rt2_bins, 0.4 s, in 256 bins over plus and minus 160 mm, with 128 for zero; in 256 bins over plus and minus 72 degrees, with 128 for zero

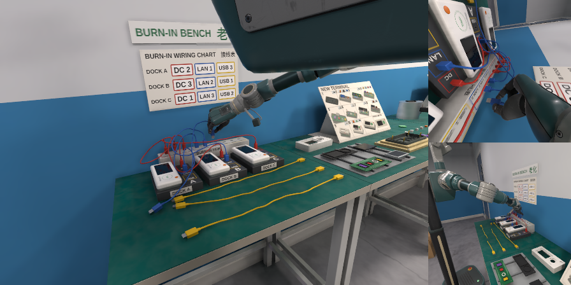R 601 -344 132, 69 -17 -70, 29 95 7, 2, tips 16 35 124, 16 60 126, 6 45 63, -10 43 56, -22 42 51. Base. Camera -6 211 345, 70 -64 -31, -69 -72 -7

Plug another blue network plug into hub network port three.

0 128 128 117 128 128 128 255 128 121 131 127 135 131 128 128 128 128 128 128 128 128 128 128 128 128
